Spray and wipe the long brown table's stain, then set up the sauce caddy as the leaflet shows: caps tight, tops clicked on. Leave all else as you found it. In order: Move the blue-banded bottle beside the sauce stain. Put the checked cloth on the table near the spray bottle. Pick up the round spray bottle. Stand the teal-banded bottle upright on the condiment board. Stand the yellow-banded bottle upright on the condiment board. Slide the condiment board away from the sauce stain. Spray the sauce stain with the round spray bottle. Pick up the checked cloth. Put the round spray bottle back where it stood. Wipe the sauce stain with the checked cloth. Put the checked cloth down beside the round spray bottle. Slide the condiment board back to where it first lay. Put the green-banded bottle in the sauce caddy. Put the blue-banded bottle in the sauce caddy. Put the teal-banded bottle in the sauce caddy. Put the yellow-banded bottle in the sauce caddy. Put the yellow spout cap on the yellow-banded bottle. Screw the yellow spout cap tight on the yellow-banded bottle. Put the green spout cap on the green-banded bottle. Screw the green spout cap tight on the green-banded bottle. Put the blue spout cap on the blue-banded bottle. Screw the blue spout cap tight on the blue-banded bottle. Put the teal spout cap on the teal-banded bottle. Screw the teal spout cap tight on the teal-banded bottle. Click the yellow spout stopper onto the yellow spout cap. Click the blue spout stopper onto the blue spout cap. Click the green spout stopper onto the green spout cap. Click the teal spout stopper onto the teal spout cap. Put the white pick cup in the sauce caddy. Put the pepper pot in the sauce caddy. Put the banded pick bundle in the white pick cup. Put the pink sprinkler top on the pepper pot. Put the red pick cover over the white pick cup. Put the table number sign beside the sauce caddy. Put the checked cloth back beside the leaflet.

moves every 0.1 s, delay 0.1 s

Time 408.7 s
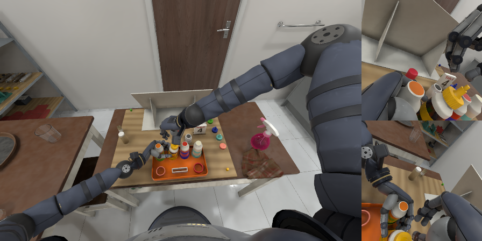C550 R487627333501600500409501542016t515531624i524562625m506563625r491540564l479539558e572529322 L484653333593536510510500401037t517489624i521436625m504437625r488443622l473437609e389612250

R500499499500484501500t500489500i500512500m500512500r499500502 Lt498514499i500481500m500481500r500473500l498478501
R501500499499491501500t500483500i500517500m500517500 Lm500485500l500485500
R502500499499493500500t500485500i500514500r500500501l500501501 Lt500506500l500493499
R501500500500493500500m500508500 Lt501501500l501496499
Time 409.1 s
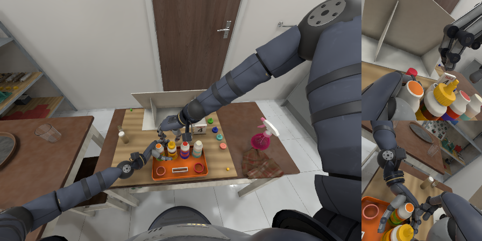C550 R488627332500600500402500520048t515516624i524579625m506579625r490540566l479538559e564519320 L485653332593536510510500401072t515503623i521416625m504416625r488415622l472414610e388609254

R499499499500493500500 Lt500499500l501498499
R500500498500494500500e497499500 Lt498497500
R501500499500494500500e503503501 Lt498496501l500501500
R502501499500493500500 Lt499496501
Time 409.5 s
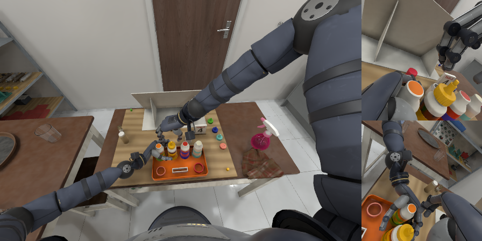C550 R488627332500600500401500511058t515510624i524583625m506583625r490540566l479539560e559516319 L485653333593536510510500401072t515502624i521415625m504415625r488414622l473412609e388610254

hold
R500500500500498500500 Lt501497500
Re502501501
Lt501498500
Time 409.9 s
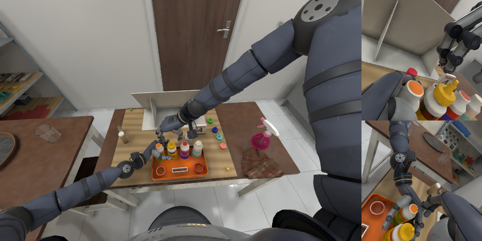C550 R488627332500600500400500505058t515510624i524583625m506583625r490540566l479539560e560517319 L485653332593536510510500401068t515498624i521415625m504415625r488414622l473412609e388609254

hold
hold
R500513500
R500526499
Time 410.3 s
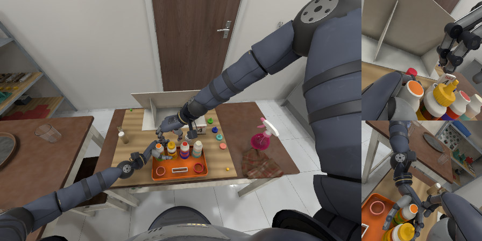C550 R488627332500600500400500505058t515510624i524583625m506583625r490540566l479539560e560517320 L485653333593536510510500401067t515497624i521415625m504415625r488414622l473412609e388610253

R501531499
R501528500
R501517500 Lt500501500
R500506499
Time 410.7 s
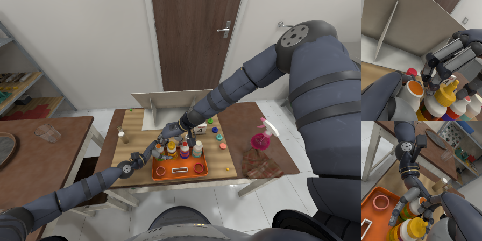C550 R488640331500600499400500505058t515510624i524583625m506583625r490540566l479539560e560528323 L485653332593536510510500401067t515497624i521415625m504415625r488414622l473412609e388610253

hold
Rt500505500i500496500m500496500 Lt499500500
Rt500506500i500495500m500495500
Rt500506500i500495500m500495500
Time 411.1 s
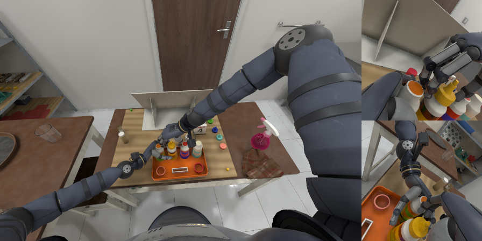C550 R488640332500600500400500505054t515512624i524581625m506581625r490540566l479539560e561530324 L485653333593536510510500401068t515498624i521415625m504415625r488414622l473412609e388610253

Rt500505500i500495500m500495500
R500499500i500495500m500495500
Rt500504500i500495500m500495500
Rt500503500i500495500m500495500
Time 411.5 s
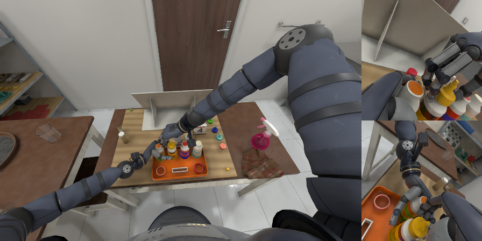C550 R488640332500600500400500505041t515518624i524574625m506575625r490540566l479539560e561530324 L485653332593536510510500401067t515498624i521415625m504415625r488414622l473412609e388610253

Rt500504500i500495500m500495500
Rt500503500i500495500m500495500
Rt500504500i500495500m500495500
Rt500504500i500499500m500495500 Lt501500500
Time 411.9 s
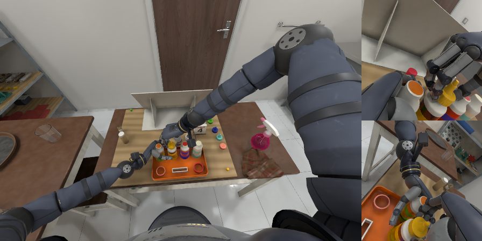C550 R488640332500600500400500505033t515522624i524569625m506569625r490540566l479539560e561530324 L485653332593536510510500401067t515498624i521415625m504415625r488414622l473412609e388610253

Rt500501500i500499500m500499500
Rt501511498i499494498m500495498r500500498l500500499
Rt502521495i498488497m500491496r500500497l500500497
Ri498489497l501500497 Lt500499500i500505500m500504500r500504500l500505500
Rt501520494i498488497m499490496r500500497 Li500506500m500505500r500505500
Rt501521494r500500497l501501498 Li500506500m500505500r500505500l500505500
